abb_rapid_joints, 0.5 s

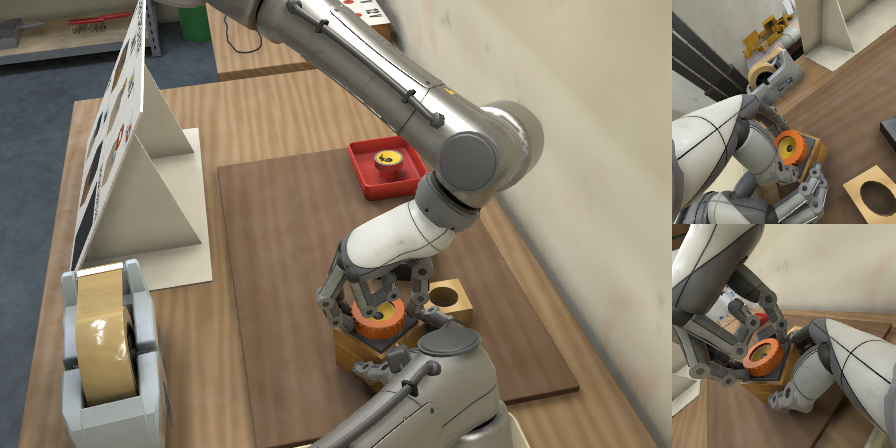R joints 26 2 -28 56 84 -43 -12, 574 108 48, -36 79 -50, 91 41 0, 66, tips 12 10 134, 25 91 136, 7 92 136, -10 92 131. L joints 64 19 -87 60 100 -93 -140, 569 118 97, 0 2 -100, 98 -22 0, 57, tips 13 -14 134, 26 -87 136, 7 -87 136, -11 -46 60. Torso joints 942. Base. Camera 340 -431 668, 25 75 -61, 93 -35 -5
T_ROB_R: MoveAbsJ [26.5,2.5,-27.9,56.3,84.4,-43.3,-12.3], vmax, fine, tool0;
T_ROB_R: g_MoveTo 65.5;
T_ROB_R: Set_thumb [11.9,9.7,133.6];
T_ROB_R: Set_index [25.5,91.0,135.6];
T_ROB_R: Set_middle [7.0,91.9,135.5];
T_ROB_R: Set_ring [-10.3,92.3,131.4];
T_ROB_L: MoveAbsJ [64.3,18.7,-87.2,59.9,100.1,-92.6,-140.2], vmax, fine, tool0;
T_ROB_L: g_MoveTo 56.5;
T_ROB_L: Set_thumb [12.7,-14.4,134.0];
T_ROB_L: Set_index [25.9,-87.2,135.8];
T_ROB_L: Set_middle [6.9,-87.2,135.8];
T_ROB_L: Set_ring [-11.2,-46.3,60.2];
Set_torso [941.9];
Set_base [0.0,0.0,0.0];

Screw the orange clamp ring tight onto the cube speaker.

T_ROB_R: MoveAbsJ [26.4,2.5,-27.9,56.2,84.5,-43.3,-12.7], vmax, fine, tool0;
T_ROB_R: g_MoveTo 50.7;
T_ROB_R: Set_thumb [13.9,54.7,122.6];
T_ROB_R: Set_index [23.4,65.1,131.6];
T_ROB_R: Set_middle [6.8,78.8,132.8];
T_ROB_R: Set_ring [-10.6,85.3,130.9];
T_ROB_L: MoveAbsJ [57.4,33.3,-78.2,72.8,109.2,-66.5,-94.2], vmax, fine, tool0;
T_ROB_L: g_MoveTo 74.2;
T_ROB_L: Set_thumb [11.5,-5.8,134.0];
T_ROB_L: Set_index [25.8,-95.4,135.8];
T_ROB_L: Set_middle [6.8,-96.6,135.8];
T_ROB_L: Set_ring [-11.2,-43.1,70.7];
Set_base [-0.1,-0.1,0.0];
